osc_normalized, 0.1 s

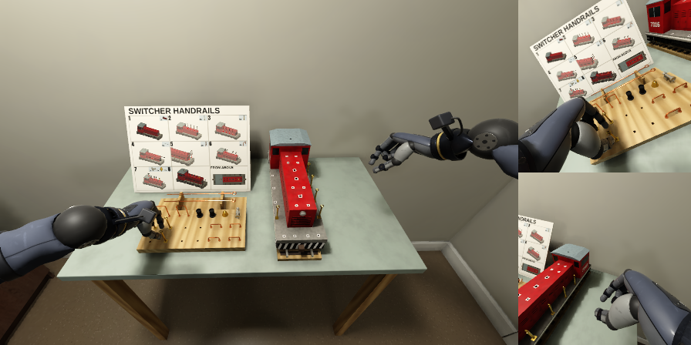R 580 -321 1013, 8 50 -86, 100 0 9, 4, tips 15 32 125, 16 60 125, 6 43 74, -10 40 66, -21 39 59. L 483 260 875, 6 -17 -98, -100 -7 -5, 6, tips 15 -32 124, 16 -62 125, 7 -44 74, -10 -40 66, -22 -39 59. Base. Camera 135 -2 1375, 76 -2 -65, -2 -100 0

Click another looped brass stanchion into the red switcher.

[0.000, 0.000, 0.000, 0.000, 0.000, 0.000, 0.91, 0.000, 0.000, 0.000, 0.000, 0.000, 0.000, 0.000, 0.000, 0.000, 0.000, 0.000, 0.000, 0.000, 0.000, 0.000, 0.001, 0.000, -0.006, 0.000, 0.000, 0.000, 0.88, 0.000, 0.000, 0.000, 0.000, 0.000, 0.000, 0.000, 0.000, 0.000, 0.000, 0.000, 0.000, 0.000, 0.000, 0.000, 0.000, 0.000, 0.000]
